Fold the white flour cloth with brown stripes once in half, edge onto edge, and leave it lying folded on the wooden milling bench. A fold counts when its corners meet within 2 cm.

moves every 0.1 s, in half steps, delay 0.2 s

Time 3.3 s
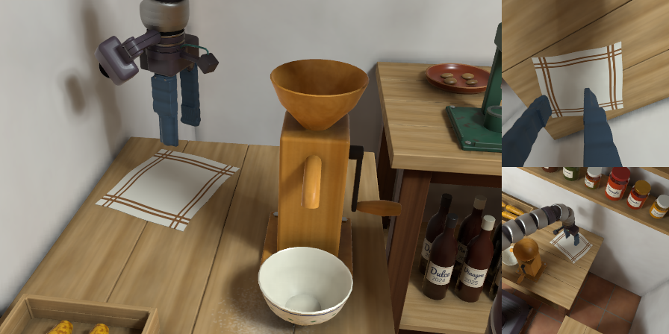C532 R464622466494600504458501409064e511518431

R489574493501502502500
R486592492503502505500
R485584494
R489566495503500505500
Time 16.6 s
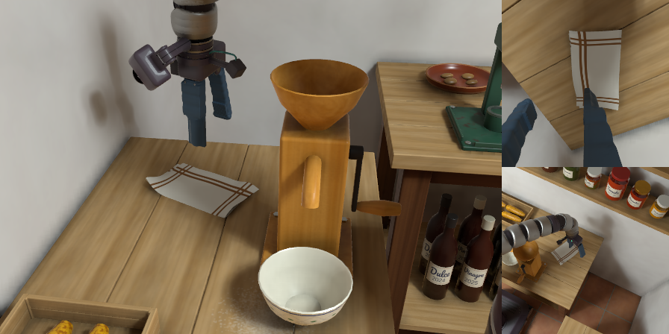C532 R476626475497600505457503410093e517520438

R506460448493500496500
R503478468
R499488487497500497500
hold
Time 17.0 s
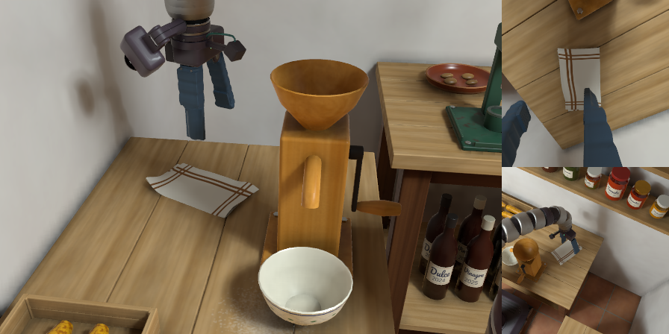C532 R477617463499600502457501410100e517507431

hold
hold
hold
hold
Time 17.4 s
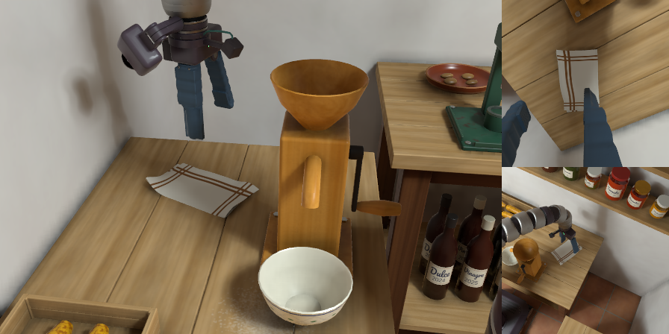C532 R477617463500600500457500410100e517507431

hold
hold
hold
hold
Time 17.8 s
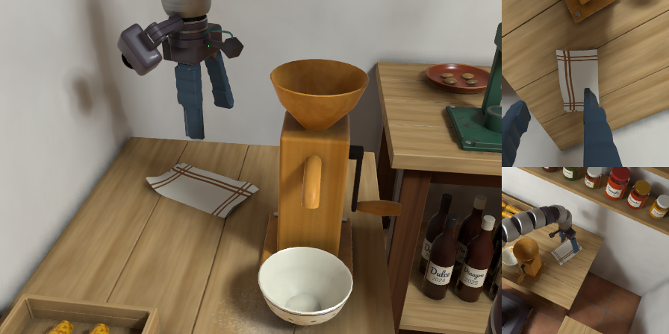C532 R477617462500600500457500410100e517507431

hold
hold
hold
hold
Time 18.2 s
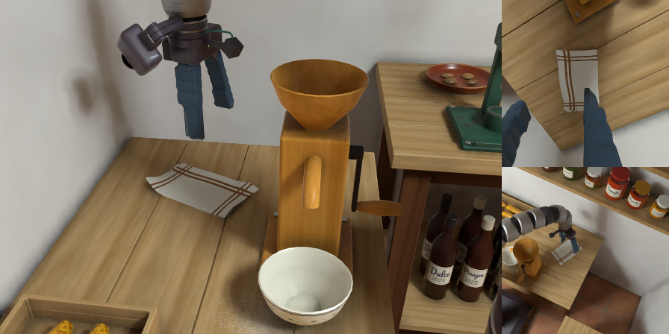C532 R477617462500600500457500410100e517507431

done
